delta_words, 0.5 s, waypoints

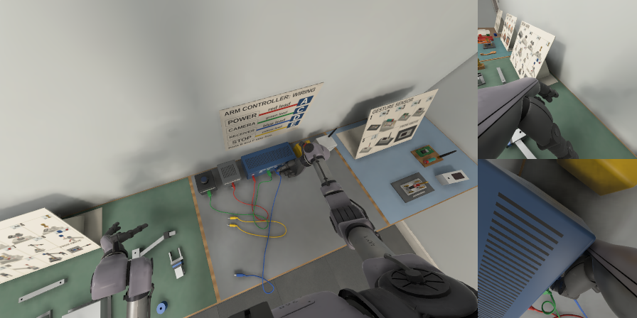R 214 812 308, -94 23 -26, 23 97 5, 8, tips 12 36 124, 21 59 126, 5 59 124, -12 43 55, -28 40 51. L -416 663 22, 11 79 60, 99 -15 2, 96, tips 15 12 123, 26 -105 124, 5 -106 125, -16 -106 122, -40 -102 103. Base. Head -18 65. Camera 1656, 0 91 42, 100 0 0

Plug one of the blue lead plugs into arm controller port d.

R right 29 up 15 near 3 tipaway 7 cw 4 tipright 8 open 19t501492500i501508499m500510500r500499505l500499504 L right 0t500500500
